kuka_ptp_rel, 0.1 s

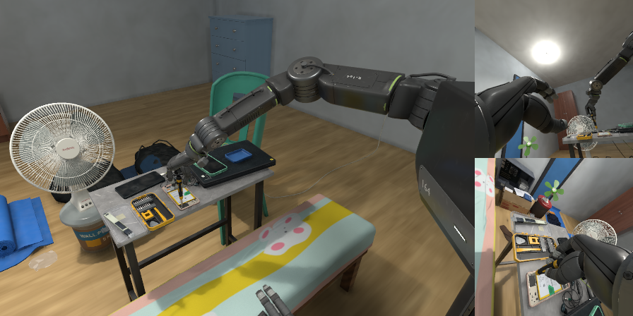R joints 94 38 -121 71 68 -34 52, 677 -272 97, 3 -4 -100, 100 0 3, 5, tips 12 30 104, 20 48 105, 4 49 105, -8 36 46, -19 35 42. L joints -9 42 -37 109 25 38 26, 398 83 110, 53 -82 -19, -42 -7 -90, 41, tips 12 -13 105, 20 -66 106, 5 -66 105, -8 -34 55, -18 -33 50. Torso joints 551. Camera 416 414 602, 11 -86 -50, -99 -12 0

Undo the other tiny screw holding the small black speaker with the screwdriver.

R: PTP_REL {A1 -3.06, A2 0.58, A3 5.52, A4 -3.20, A5 10.66, A6 -1.49, A7 -19.51}
R: GRIP(0.0)
